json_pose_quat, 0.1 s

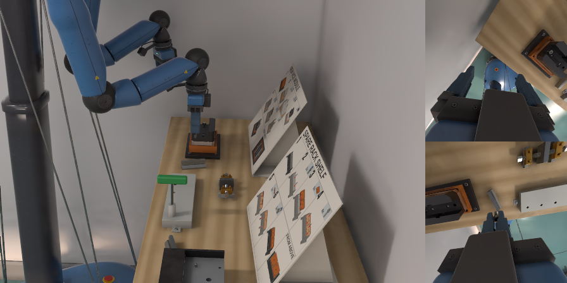R 421 -12 1003, 0 -1 -100, 1 -100 1, 12. L 295 334 1051, 11 6 -99, 47 -88 0, 94. Base. Camera 499 -1695 1700, -1 92 -40, 100 3 4
{"right": {"position": [0.421, -0.012, 1.003], "rotation": [0.003, 1.000, 0.004, 0.001], "gripper": 0.012}, "left": {"position": [0.295, 0.334, 1.051], "rotation": [0.016, -0.968, -0.242, -0.062], "gripper": 0.094}, "base": [0.000, 0.000, 0.000]}

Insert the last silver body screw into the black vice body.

{"right": {"position": [0.430, 0.040, 1.013], "rotation": [0.000, 1.000, 0.004, 0.001], "gripper": 0.000}, "left": {"position": [0.294, 0.334, 1.051]}}
